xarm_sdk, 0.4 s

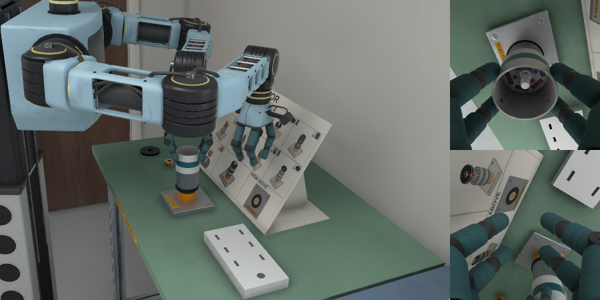R 478 -91 177, 0 0 -100, -66 -76 0, 28, tips 19 -22 131, 19 22 131, -19 22 131, -19 -21 131. L 329 -17 144, 0 0 -100, 100 2 0, 43, tips 19 30 131, 19 -30 131, -19 -30 131, -19 31 131. Base. Camera 307 -1137 677, 9 90 -42, 100 -8 5
right.set_servo_cartesian([478.4, -90.7, 177.3, 180.0, 0.0, -41.0])
right.set_gripper_position(211)
right.move_thumb(18.5, -22.1, 130.7)
right.move_index(18.6, 21.7, 130.8)
right.move_middle(-18.6, 21.8, 131.0)
right.move_ring(-18.6, -21.4, 131.2)
left.set_servo_cartesian([328.8, -16.6, 144.0, -179.9, 0.0, 91.1])
left.set_gripper_position(329)
left.move_thumb(18.6, 29.7, 130.5)
left.move_index(18.6, -29.7, 130.6)
left.move_middle(-18.6, -30.3, 130.5)
left.move_ring(-18.6, 30.9, 130.8)
base.move(0.0, 0.0, 0.0)

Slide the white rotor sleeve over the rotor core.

right.set_servo_cartesian([478.4, -90.9, 177.2, 179.9, -0.1, -41.0])
right.set_gripper_position(213)
right.move_thumb(18.5, -23.0, 130.8)
right.move_index(18.6, 22.3, 130.8)
right.move_middle(-18.6, 21.9, 131.0)
right.move_ring(-18.6, -21.7, 131.3)
left.set_servo_cartesian([329.2, -16.5, 138.2, -179.7, 0.2, 91.2])
left.set_gripper_position(214)
left.move_thumb(18.7, 22.8, 129.2)
left.move_index(19.6, -18.2, 128.6)
left.move_middle(-17.6, -18.7, 127.7)
left.move_ring(-17.6, 17.9, 127.8)
